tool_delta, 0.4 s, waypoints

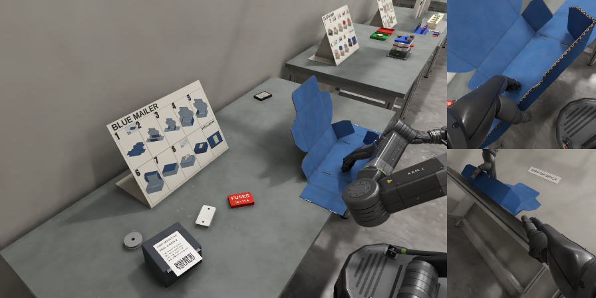R 784 828 1123, -69 72 4, -72 -69 4, 0, tips 55 104 74, 27 144 97, 5 40 64, -10 38 59, -24 37 54. L 514 743 857, 12 98 -14, 65 -19 -73, 72, tips 21 -18 127, 21 -104 125, 4 -104 124, -13 -107 122, -28 -104 102. Base. Camera 1550, 0 60 80, 100 -1 0

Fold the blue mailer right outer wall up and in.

R498486540494492509500t501500500i500500500m500500500r500500500l500500500 L499501508495500500501t500499500i500499500m500498501r500499500l500500500 B500500500
